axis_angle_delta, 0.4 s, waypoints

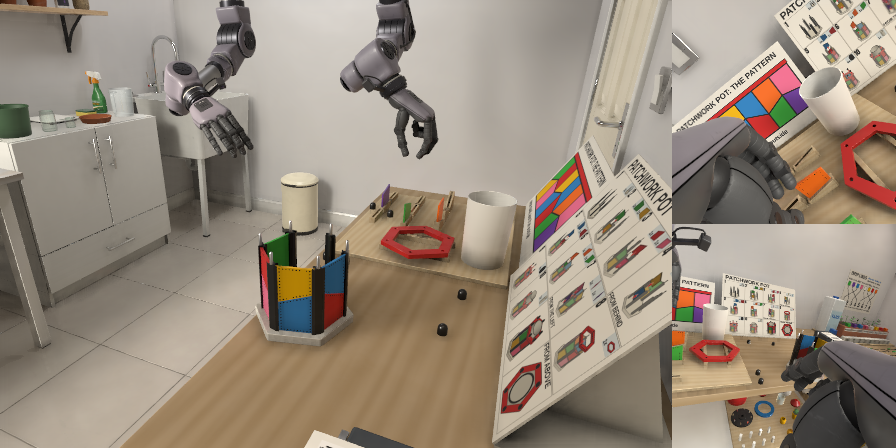R 349 12 183, -16 43 -89, 63 73 24, 96, tips 15 -12 123, 26 105 124, 5 106 125, -16 106 122, -40 102 103. L 218 398 188, 0 0 -100, 0 -100 0, 18, tips 15 -30 124, 22 -63 125, 5 -63 125, -11 -40 66, -27 -38 59. Base. Camera 1206 612 426, -85 -35 -39, -39 92 2

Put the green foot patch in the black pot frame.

right thumb: 0.0 0.0 0.0; index: 0.0 0.0 0.0; middle: 0.0 0.0 0.0; ring: 0.0 0.0 0.0
left position: 0.2 0.0 -13.1; gripper: 1.8; thumb: 0.0 0.1 0.0; index: 0.0 0.0 0.0; middle: 0.0 0.0 0.0; ring: 0.0 0.0 -0.1; little: 0.0 0.0 -0.1
base: 0.0 0.0 0.0
